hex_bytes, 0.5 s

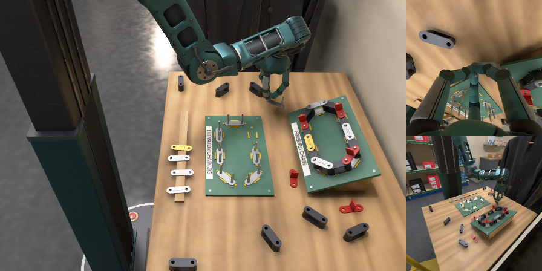R 211 693 882, 4 100 -7, 48 -8 -87, 2, tips 0 -8 152, 10 6 153, -7 4 152. Base. Camera 752, 0 70 71, 100 -1 0

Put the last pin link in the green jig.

6BF8678057FB7D8B38FFF8008008007FB7FD7EE800800800800800800
